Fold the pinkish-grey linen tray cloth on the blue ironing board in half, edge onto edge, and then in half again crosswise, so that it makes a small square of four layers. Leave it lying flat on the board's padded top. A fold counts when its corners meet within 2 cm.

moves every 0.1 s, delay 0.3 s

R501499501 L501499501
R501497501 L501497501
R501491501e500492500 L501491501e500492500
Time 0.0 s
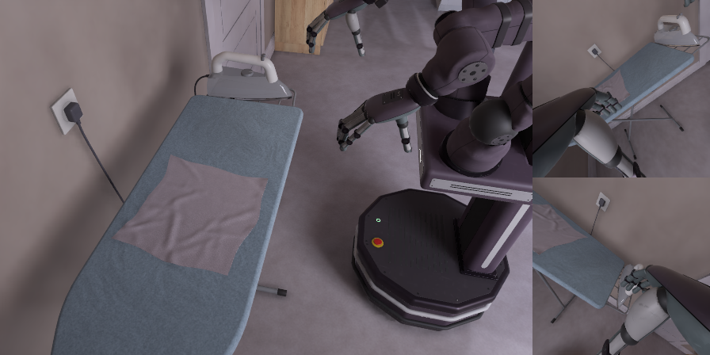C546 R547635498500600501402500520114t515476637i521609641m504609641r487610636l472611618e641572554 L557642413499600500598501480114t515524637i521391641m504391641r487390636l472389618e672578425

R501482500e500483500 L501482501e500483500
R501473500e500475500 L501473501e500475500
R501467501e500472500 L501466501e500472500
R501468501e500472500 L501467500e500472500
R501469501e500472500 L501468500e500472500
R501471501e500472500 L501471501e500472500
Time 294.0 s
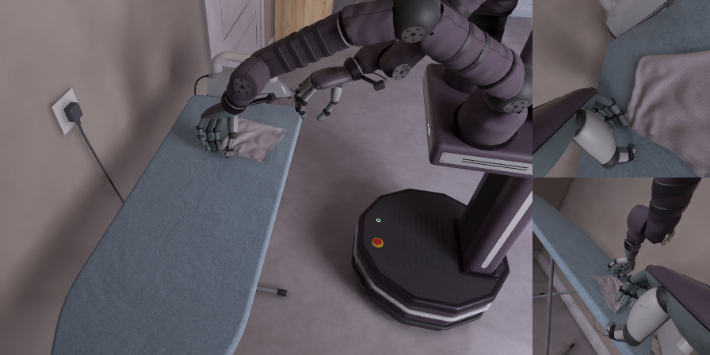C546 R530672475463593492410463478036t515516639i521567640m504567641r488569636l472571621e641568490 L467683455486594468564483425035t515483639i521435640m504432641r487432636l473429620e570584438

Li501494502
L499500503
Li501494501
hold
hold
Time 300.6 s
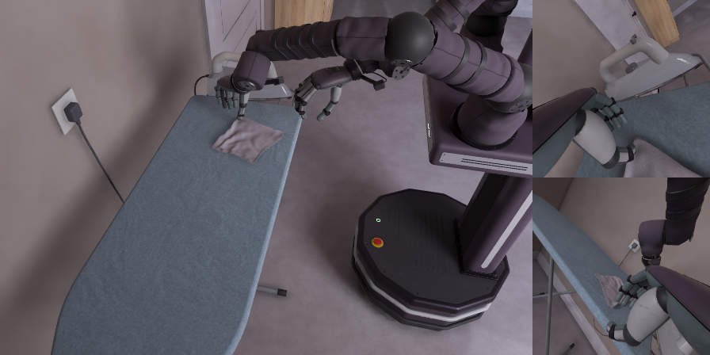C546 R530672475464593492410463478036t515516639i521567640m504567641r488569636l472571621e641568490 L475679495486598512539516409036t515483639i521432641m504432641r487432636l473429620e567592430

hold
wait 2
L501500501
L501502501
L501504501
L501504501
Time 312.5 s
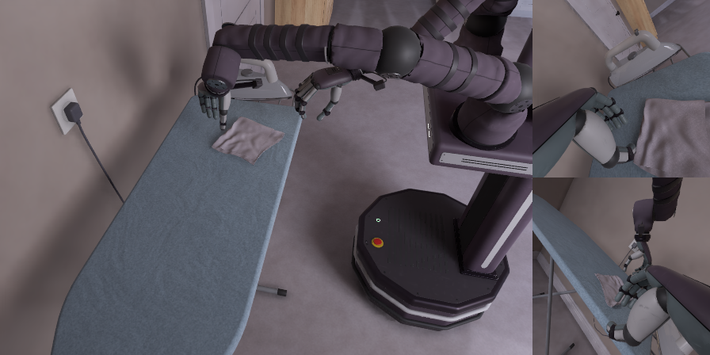C546 R530672475464593492410463478036t515516639i521567640m504567641r488569636l472571621e641567490 L466669472492600502528504404036t515483640i521433641m504432641r487432636l473429620e563599431

L514507531505494502500
L513509529505494502500
L511510526504496502500
L510512522503497502500
L507512517
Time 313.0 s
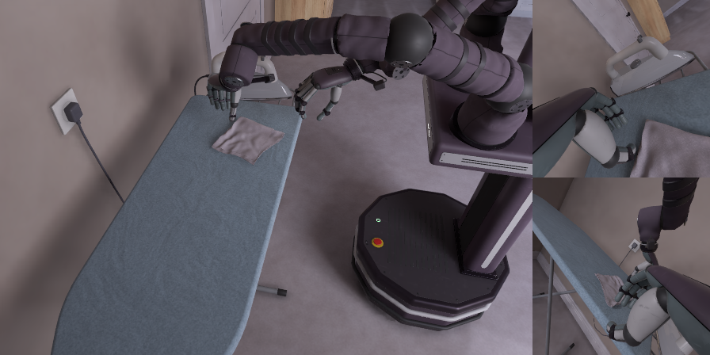C546 R530672475464593492410463478036t515516639i521567640m504567641r488569636l472571621e641567490 L471672485489599508535512407036t515483640i521433641m504432641r487432636l473429620e567592430

L506512513
L505512510
L504511507
L503509505
L503506503
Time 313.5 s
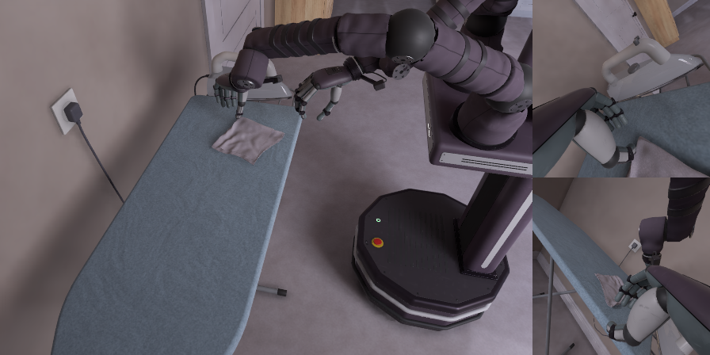C546 R530672475464593492410463478036t515516639i521567640m504567641r488569636l472571621e641568490 L474677494486598512539516409036t515483640i521433641m504432641r487432636l473429620e567591431

L502503502
hold
hold
L501499501
hold
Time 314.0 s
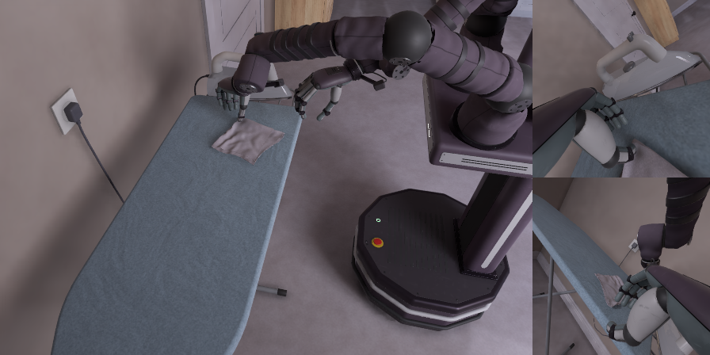C546 R530672475464593492410463478036t515516639i521567640m504567641r488569636l472571621e641568490 L475681496486598512539516409036t515483640i521433641m504432641r487432636l473429620e566592432

hold
L501500501
L501502501
L501503501
L501504501
L501503501
L501502501
L501502501
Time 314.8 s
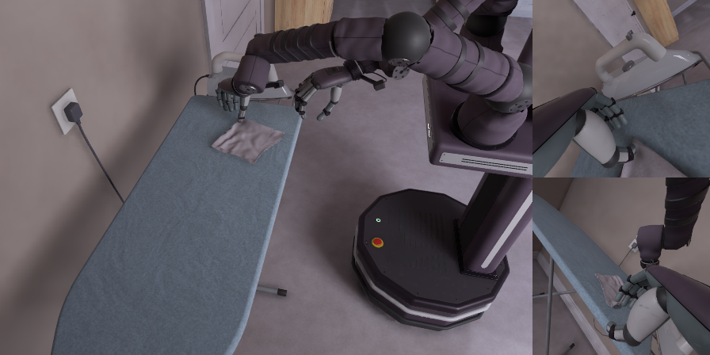C546 R530672475464593492410463478036t515516639i521567640m504567641r488569636l472571621e641568490 L475682496486598512539516409036t515483640i521433641m504432641r487432636l473429620e566593432

L502501501
L502500501
L503500502
hold
L503500503
L503500503t501501500
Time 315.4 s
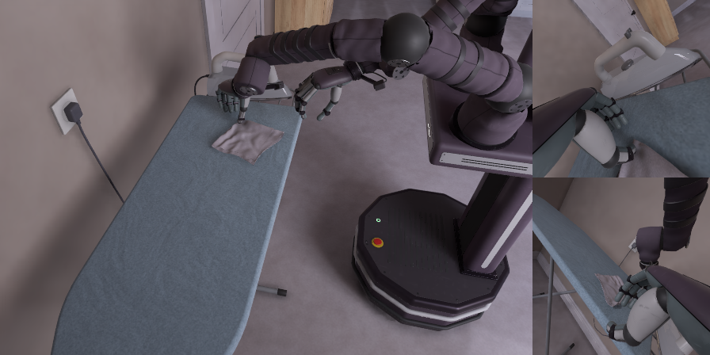C546 R530672475463593492410463478036t515516639i521567640m504567641r488569636l472571621e641568490 L475683496486598512539516409036t515483640i521433641m504432641r487432636l473429620e566593432

hold
L503499502t502500500
hold
hold
hold
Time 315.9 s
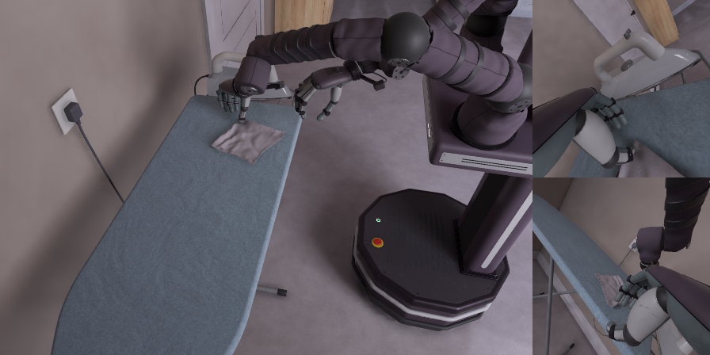C546 R530672475464593492410463478036t515516639i521567640m504567641r488569636l472571621e641568490 L476683497486598512539516409036t514484639i521433641m504432641r487432636l473429620e566593432

hold
L501498501
L501496501
L501494501t502500501
L501491501
L501488500t501500500
L501484499t499500500
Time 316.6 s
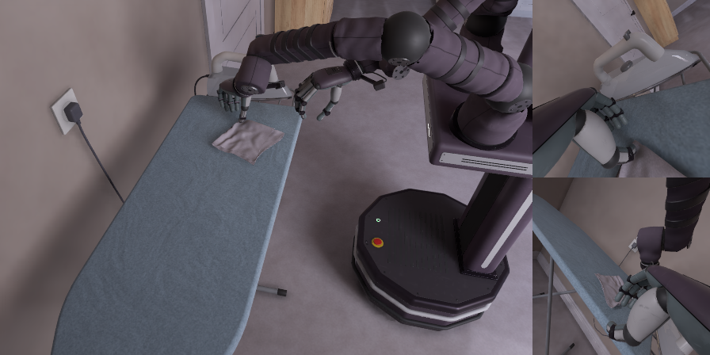C546 R530672475464593492410463478036t515516639i521567640m504567641r488569636l472571621e641568490 L476682497486598512539516409036t515484639i521433641m504432641r487432636l473429620e566593432

L499482496
L497481492499501499500t499500500
L495481486497502499500
L493482480496504498500
L491484474496505498500
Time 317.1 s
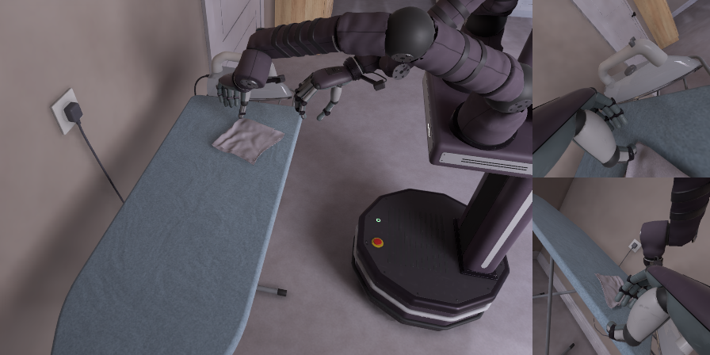C546 R530672475464593492410463478036t515516639i521567640m504567641r488569636l472571621e641568490 L476677496486598512539516409036t516484640i521433641m504432641r487432636l473429620e567590432

L488486469495506497500
L487489464495506497500
L486492462495506497500
L486494461495506498500
L486496462495506498500
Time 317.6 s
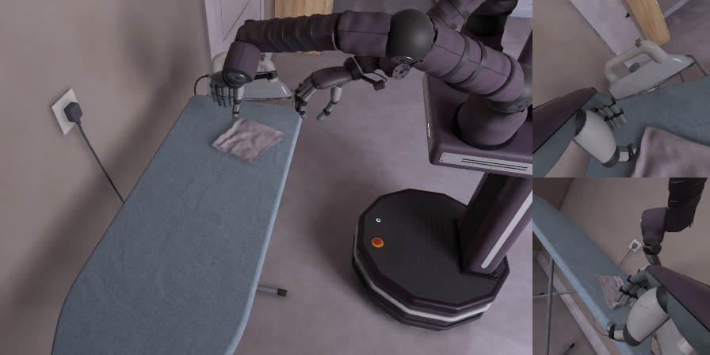C546 R530672475463593492410463478036t515516639i521567640m504567641r488569636l472571621e641568490 L472671486490599507534510406036t515484640i521433641m504432641r487432636l473429620e567591431

L487497465495505498500
L489499469496505498500
L492499474496504498500
L495499478497503498500
L498499486
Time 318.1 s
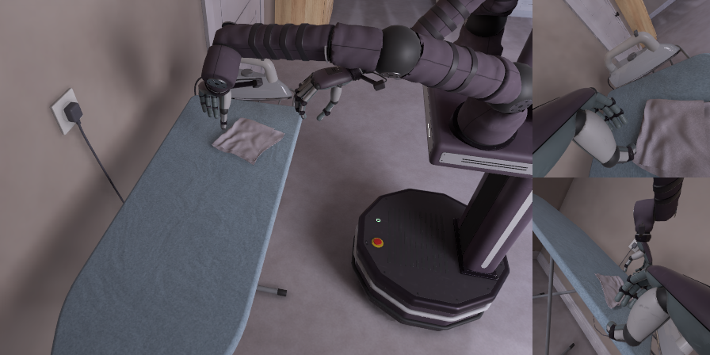C546 R530672475463593492410463478036t515516639i521567640m504567641r488569636l472571621e641567490 L466669471493600501526503403036t515484640i521433641m504432641r487432636l473429620e563599431

hold
L501499499499501500500
hold
L501499501
hold
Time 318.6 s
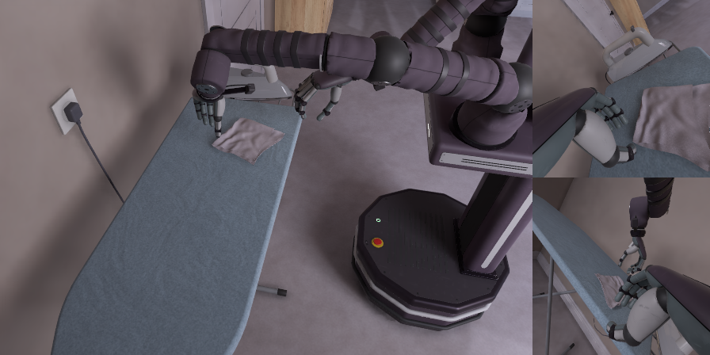C546 R530672475464593492410463478036t515516639i521567640m504567641r488569636l472571621e641567490 L464669463495600499523500403036t515484640i521433641m504432641r487432636l473429620e560605434

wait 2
Re495497506
Re490492514
Re485489521
Re483488525
Re481488528
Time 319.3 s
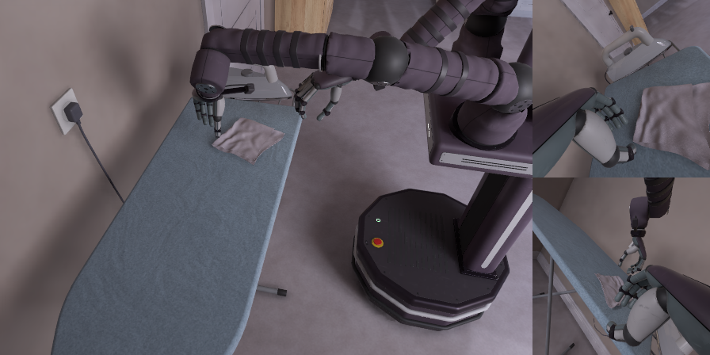C546 R530672475464593492410463478036t515516639i521567640m504567641r488569636l472571621e640567491 L464669463495600498522499402036t515484640i521433641m504432641r487432636l473429620e560606435

Re479489530
Re478489533
Re477491535
Re478493534 L502498500
R502497501e485495525 L503496499
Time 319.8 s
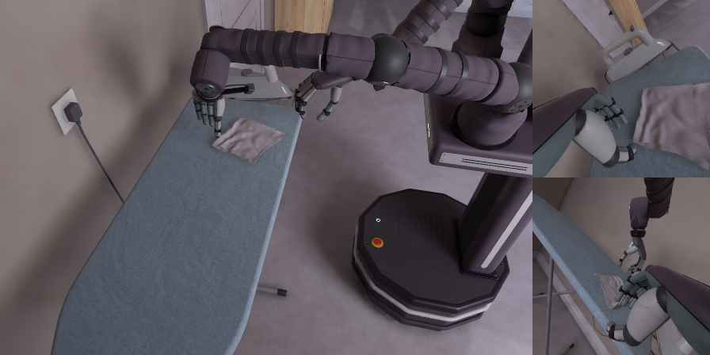C546 R530672475463593492410462478036t515516639i521567640m504567641r488569636l472571621e634562501 L464669463495600498522499402036t515484640i521433641m504432641r487432636l473429620e560606435

R504496502e494495515 L504494498
R507494503e501495508 L506492496500499500500
R509493505500501499500e506495505 L509490493500497500500
R511492506 L512487490500495500500
R513490508500501498500 L515485487501493500500
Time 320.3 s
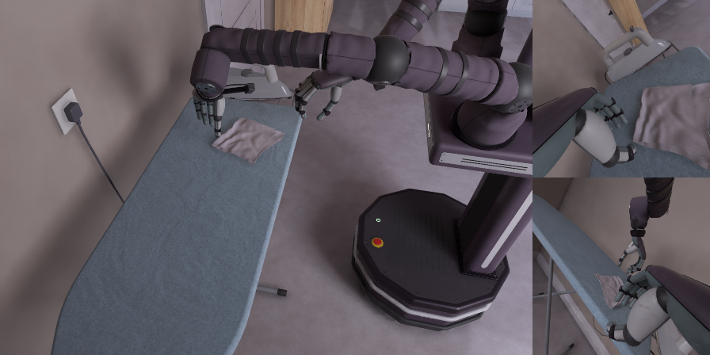C546 R530671475463593492410462478036t515516639i521567640m504567641r488569636l472571621e627559512 L464669463495600498522499402036t515484640i521433641m504432641r487432636l473429620e560605434

R515489510500501498500 L518484483501492500500
R517488513500502498500 L522483480501491499500
R518487516500502498500 L527482476501490499500
R520487518501502498500 L531481472501489499500
R521485520501502497500 L534480469501489499500
